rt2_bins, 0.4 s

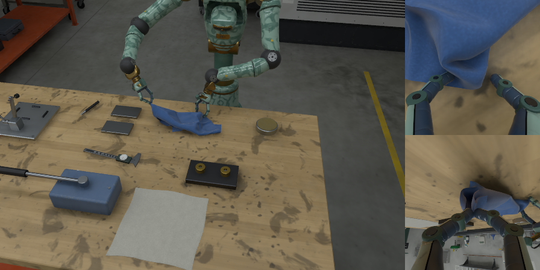R 385 -264 960, 33 56 -76, -87 50 -1, 0, tips 0 -4 95, 0 6 95. L 338 -55 891, 32 -24 -91, -61 -80 0, 34, tips 0 23 97, 0 -22 97. Camera 1512 157 1829, -73 -13 -67, -17 99 0

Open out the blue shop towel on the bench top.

0 128 128 128 128 128 128 255 128 128 128 128 128 128 128 128 128 128 128 128 184 128 124 128 128 133 128
